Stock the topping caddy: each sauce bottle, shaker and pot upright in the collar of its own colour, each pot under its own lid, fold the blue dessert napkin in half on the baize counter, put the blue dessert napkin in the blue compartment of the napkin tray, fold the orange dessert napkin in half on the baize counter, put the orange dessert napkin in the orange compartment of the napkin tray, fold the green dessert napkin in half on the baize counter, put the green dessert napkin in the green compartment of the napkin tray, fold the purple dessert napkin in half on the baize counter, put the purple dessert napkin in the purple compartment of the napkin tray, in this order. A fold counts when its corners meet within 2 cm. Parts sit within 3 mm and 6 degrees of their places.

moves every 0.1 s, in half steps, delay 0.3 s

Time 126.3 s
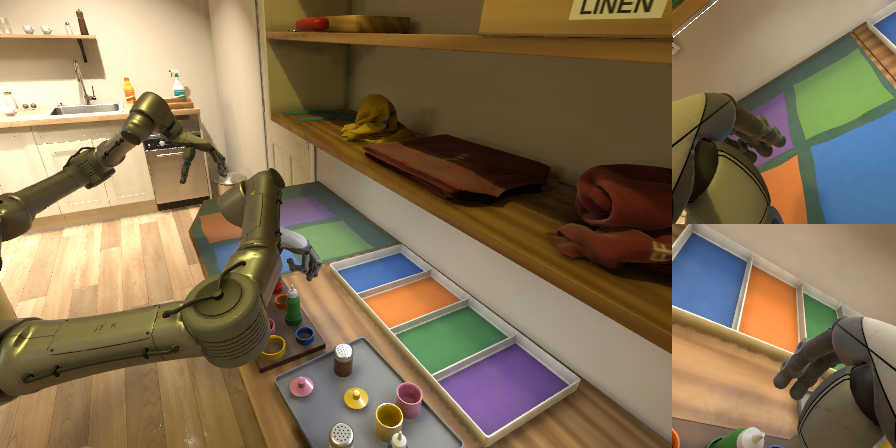C527 R477636440500600499599500516059t512513634i526588636m506588635r489543571e464591350 L400601518501600500423500437104t509510633i525388635m507387635r489387631e309599525

R527498446500506500500
R536496430500508500500
R543496417500508500500
R547498413500510500500
R548498411500510500500
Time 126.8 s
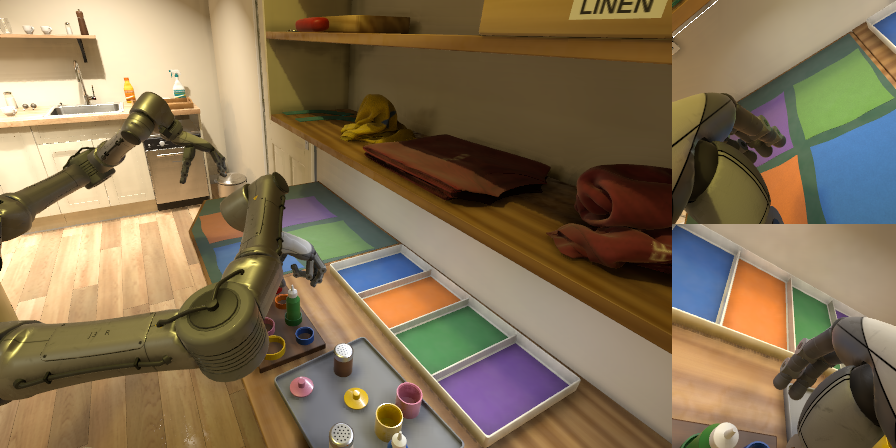C527 R482635430500600499599500513058t513514634i526588636m507588635r489543571e465591340 L399601518501600499423500437104t509510633i525388635m507387635r489387631e309599525

R548496409500510500500
R548496411500510500500
R551496413500510500500
R551498413500510500500
R548498409500510500500
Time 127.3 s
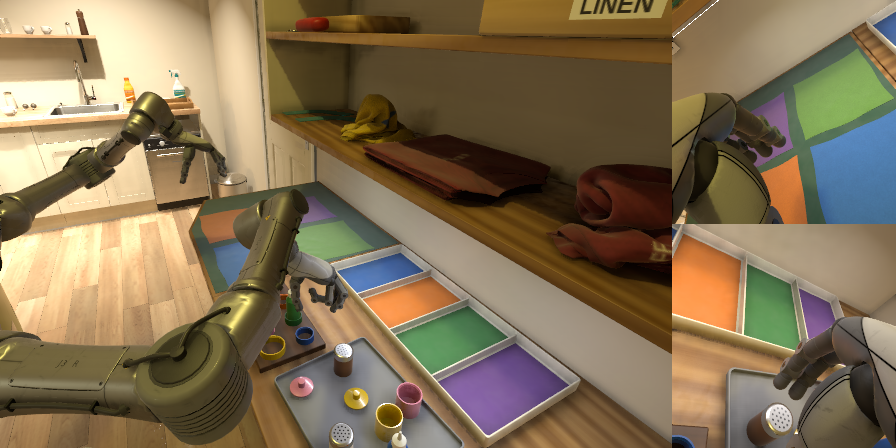C527 R495635407500600500600500504057t513514634i526588636m507588635r489543571e462590319 L400601518501600500423500437104t509510633i525388635m507387635r489387631e309599525

R546498409500510500500
R546494409500510498500
R548494411500510498500
R550494411500510500500
R550496411500508500500
